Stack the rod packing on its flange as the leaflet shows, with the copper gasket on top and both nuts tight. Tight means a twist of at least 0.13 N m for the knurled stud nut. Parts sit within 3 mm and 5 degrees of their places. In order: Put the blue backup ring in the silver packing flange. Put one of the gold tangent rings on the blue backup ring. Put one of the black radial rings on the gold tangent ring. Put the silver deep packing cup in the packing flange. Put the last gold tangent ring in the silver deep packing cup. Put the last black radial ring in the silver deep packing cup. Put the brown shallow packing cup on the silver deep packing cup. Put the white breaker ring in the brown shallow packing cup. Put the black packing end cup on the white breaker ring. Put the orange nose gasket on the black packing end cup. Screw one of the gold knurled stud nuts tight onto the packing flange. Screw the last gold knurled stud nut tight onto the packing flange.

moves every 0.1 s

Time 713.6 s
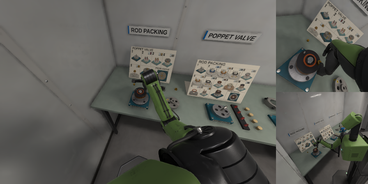C549 R513626369501600501511499599018t516523606i517568608m506544574r490541566e545625299 E474549

Rt501503499i501496498m500500499r500500499
Rt501503500i500499500m500500499r500499500
Rt500502499i500497499r500500499
Rt500500501i500502501m500500501r500500501
hold
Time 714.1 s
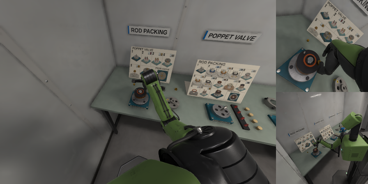C549 R513626369501600501511499599013t517527606i518566607m506544574r490540566e545625299 E474549

hold
R500501500500499499500
R500506500500495497500
R500511501501491495500
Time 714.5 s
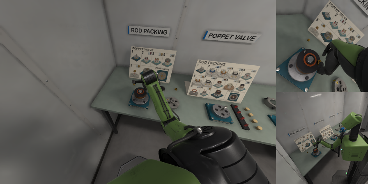C549 R513628369503600501507499600014t517526607i518568608m506544575r490540567e546626298 E474549

R500513501502489494500
R500514500502489494500
R500514499502488493500r500500499
R500512498502489494500
